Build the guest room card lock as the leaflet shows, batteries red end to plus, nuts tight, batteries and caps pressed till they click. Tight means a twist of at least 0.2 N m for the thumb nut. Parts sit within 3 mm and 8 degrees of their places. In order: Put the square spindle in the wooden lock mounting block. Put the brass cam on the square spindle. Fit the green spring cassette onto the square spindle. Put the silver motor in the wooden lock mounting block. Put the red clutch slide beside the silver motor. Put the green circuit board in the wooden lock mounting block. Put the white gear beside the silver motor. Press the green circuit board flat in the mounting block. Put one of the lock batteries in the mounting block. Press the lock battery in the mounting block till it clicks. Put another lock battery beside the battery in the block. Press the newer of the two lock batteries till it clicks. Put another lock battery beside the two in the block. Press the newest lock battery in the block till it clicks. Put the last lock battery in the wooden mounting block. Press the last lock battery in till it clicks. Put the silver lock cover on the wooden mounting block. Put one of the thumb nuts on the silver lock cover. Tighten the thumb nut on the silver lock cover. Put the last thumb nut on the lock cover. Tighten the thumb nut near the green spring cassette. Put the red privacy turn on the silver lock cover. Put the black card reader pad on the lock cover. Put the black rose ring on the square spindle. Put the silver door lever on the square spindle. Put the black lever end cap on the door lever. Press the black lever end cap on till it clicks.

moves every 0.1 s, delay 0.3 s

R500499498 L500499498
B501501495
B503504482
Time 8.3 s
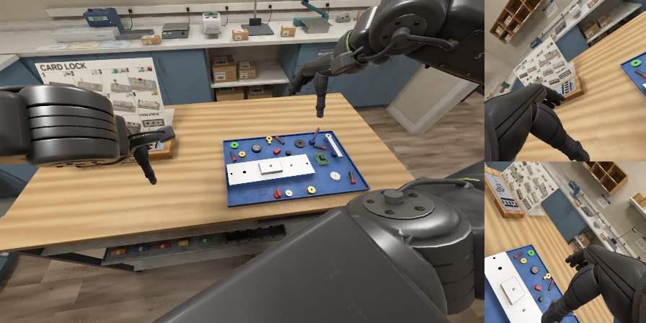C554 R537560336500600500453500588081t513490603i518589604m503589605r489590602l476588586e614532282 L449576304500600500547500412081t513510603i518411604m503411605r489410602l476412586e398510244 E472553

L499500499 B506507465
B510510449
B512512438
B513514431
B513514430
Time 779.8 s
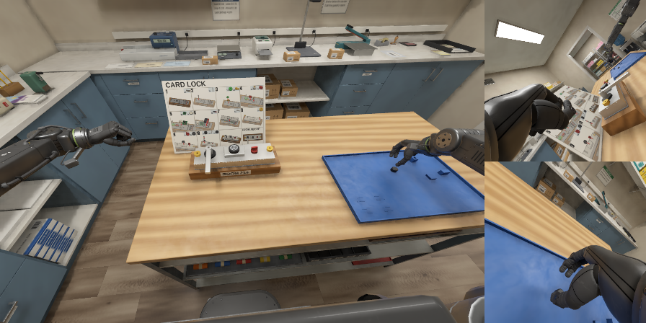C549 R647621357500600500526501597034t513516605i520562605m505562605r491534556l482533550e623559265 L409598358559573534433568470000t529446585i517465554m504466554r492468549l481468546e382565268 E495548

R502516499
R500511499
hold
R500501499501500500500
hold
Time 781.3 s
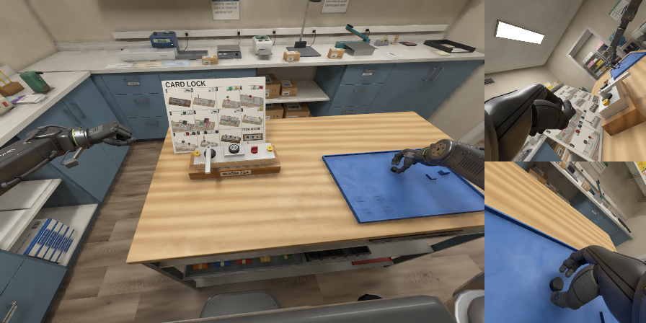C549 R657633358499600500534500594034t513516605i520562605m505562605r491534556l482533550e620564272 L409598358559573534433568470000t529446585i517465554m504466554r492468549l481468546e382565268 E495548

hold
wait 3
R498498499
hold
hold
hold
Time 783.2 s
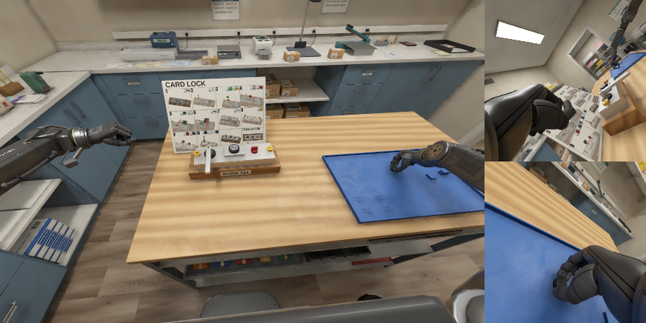C549 R656635358499600500534500594017t513524605i521552606m505554606r491534556l482533550e619565273 L409598358559573534433568470000t529446585i517465554m504466554r492468549l481468546e382565268 E495548

Rt501510497i499495498m500495498l501500498
Rr500500498l501500498
Rr500500498l500500498
Ri499495499r500500498l500500498
hold
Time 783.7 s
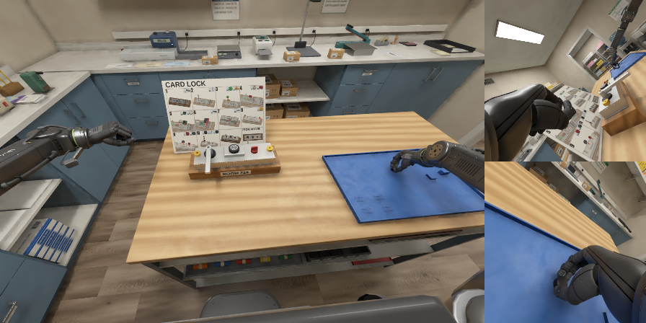C549 R656635358499600500534500594015t513526604i520552605m505555605r492534553l483533548e619565273 L409598358559573534433568470000t529446585i517465554m504466554r492468549l481468546e382565268 E495548

Rt500510497r500500498l500500498
R499497499
R499495499
R499492499r500501498l500501499
R499490498
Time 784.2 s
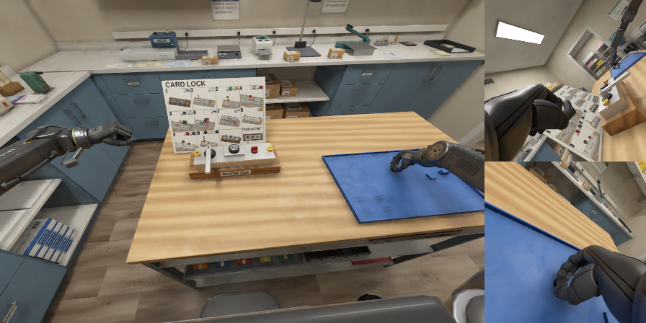C549 R656635358499600500534500594015t513525604i520552605m505554605r492534550l482533545e619565273 L409598358559573534433568470000t529446585i517465554m504466554r492468549l481468546e382565268 E495548

R497487499
R494483499
R491481500
R490480500
R491483500
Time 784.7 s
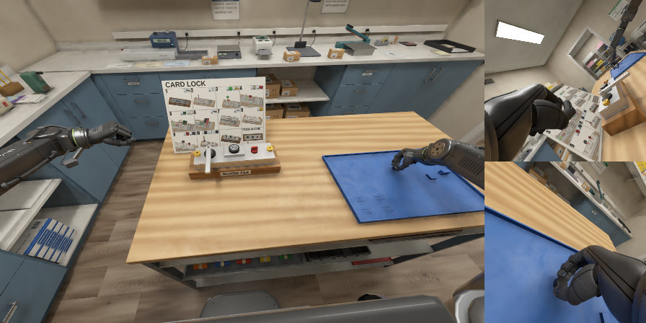C549 R656632358499600500534500594015t513525604i520552605m505554605r492535548l482534544e620564272 L409598358559573534433568470000t529446585i517465554m504466554r492468549l481468546e382565268 E495548

hold
R497494499
hold
hold
hold
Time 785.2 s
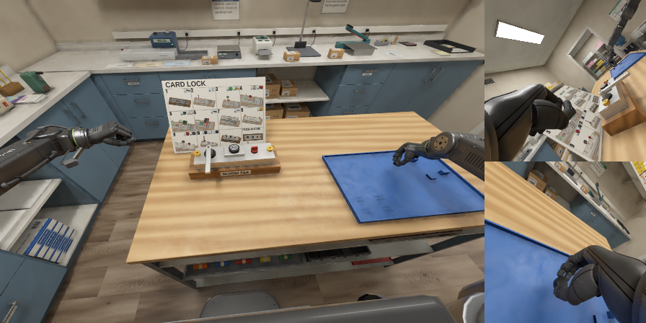C549 R653625359500600500534500594015t513525604i520552605m505555605r492535548l482534544e622561269 L409598358559573534433568470000t529446585i517465554m504466554r492468549l481468546e382565268 E495548

R481493498500497500500
R463487497500494500500
R447481496500491500500
R441478495500490500500t501511497i499494498m500494498r500501499l500501499
R438477495500490500500t501513497i499493498m500493498
R437478495500490500500t502514495m499492497
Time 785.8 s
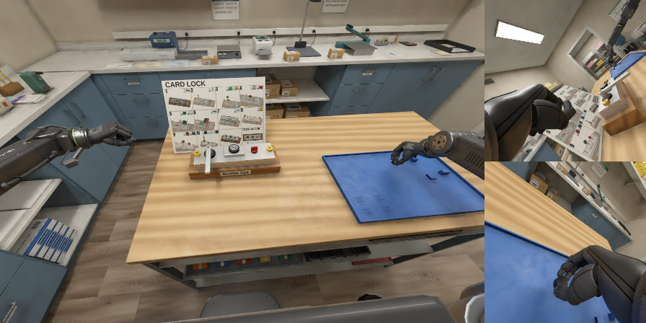C549 R648624358499600500532500595015t513525604i520552605m505555605r492535548l482534544e623559266 L409598358559573534433568470000t529446585i517465554m504466554r492468549l481468546e381565268 E495548

R438480496500490501500r500501500
R439482496500489501500
R438484498500488501500t501513496e498494505 Le501500501
R437487499500487500500
R436488501500486500500
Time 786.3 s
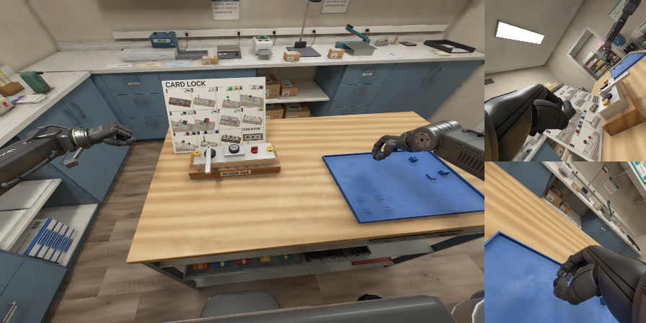C549 R624615357500600500519500598014t513526604i521552605m505554605r492536547l482535543e625557260 L409598358559573534433568470000t529446585i517465554m504466554r492468549l481468546e382565268 E495548

R435488502499486501500
R435489503499485501500
R436490503500485501500
R437491503500485500500e488495527 Le501501501
R437490504500486501500
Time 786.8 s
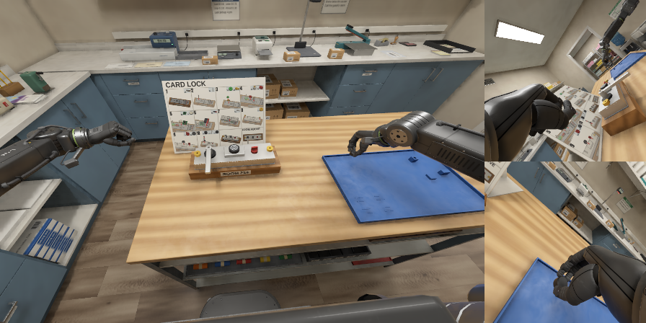C549 R599610358500600500501500600014t513526604i521551605m504554605r492536547l482535543e624555264 L409598358559573534433568470000t529446585i517465554m504466554r492468549l481468546e382565268 E495548

R437489502500486501500
R436489501500486501500
R434490499500486500500
R433491499500486500500e477494533
R433492500500485500500t499513496i498493497m501493497e474494535
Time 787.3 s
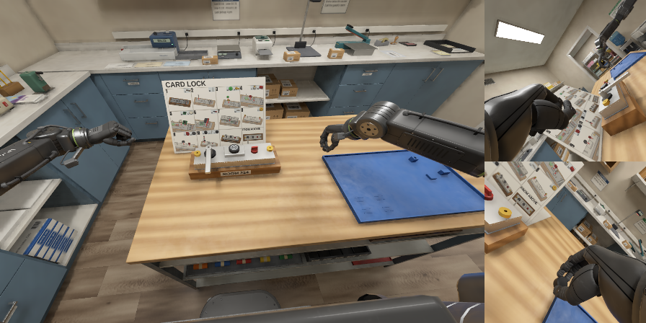C549 R576606359500600500483500599014t513526604i521551605m504554605r492536547l482535543e620554274 L409598358559573534433568470000t529446585i517465554m504466554r492468549l481468546e382565268 E495548

R435492500500485500500e472493534
R436490501500485501500e469494534
R438490501500486501500e468495532
R441491503500486501500e466496531
R444493504500487501500
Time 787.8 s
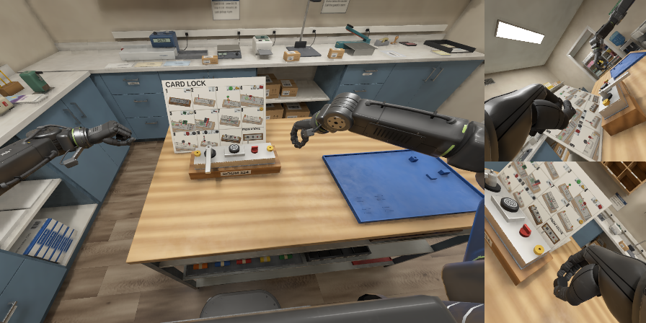C549 R547603360500600500462501592014t512526604i520551605m505554605r492536547l482535543e611552287 L409598358559573534433568470000t529446585i517465554m504466554r492468549l481468546e382565268 E495548

R446496503500487502500t502514496i499494498
R447496501500487502500
R448497501500487502500
R448496501500487502500
R448495502500488502500e460500520
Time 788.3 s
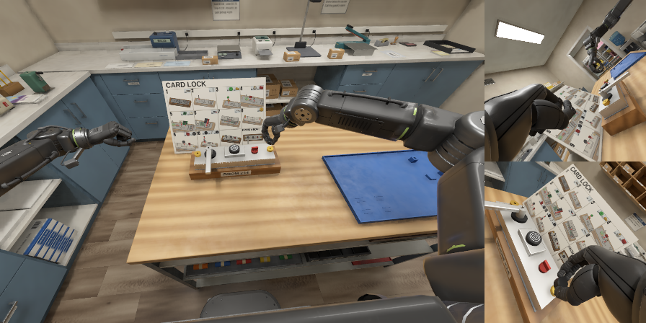C549 R525600361500600499446501584014t511525604i520551605m506554605r492536547l482535543e597550299 L409598358559573534433568470000t529446585i517465554m504466554r492468549l481468546e382565268 E495548

R448494502500488502500e459499518
R448495501500487502500e457500517
R448496500500487502500
R449497500500487502500
R451497500501488502500
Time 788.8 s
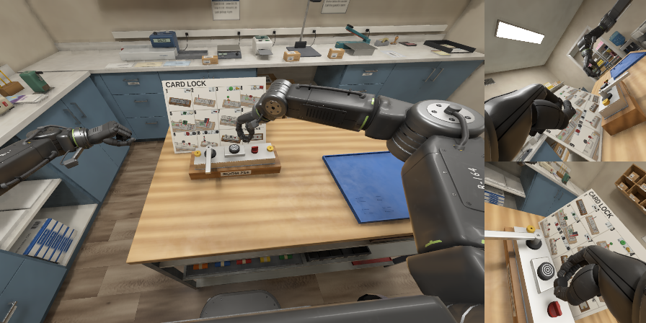C549 R501598363498600498431500572014t512525604i520551605m506554605r492536547l482535543e582550308 L409597358559573534433568470000t529446585i517465554m504466554r492468549l481468546e382564268 E495548

R460499500501491502500
R469502499t503514496
R477505499
R480507499t502509498i499497500m499494498
R481507498
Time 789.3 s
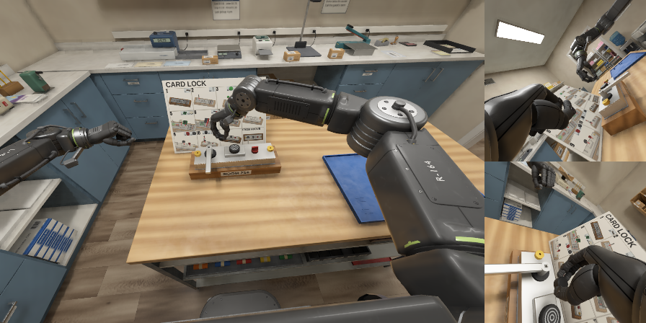C549 R482597363497600497420499560014t512526604i520551605m506554605r492536547l482535543e566552313 L409598358559573534433568470000t529446585i517465554m504466554r492468549l481468546e382564268 E495548

R482506498i499496499
R487507498m500495498
R493509498
R498510498e494503501
R500510498
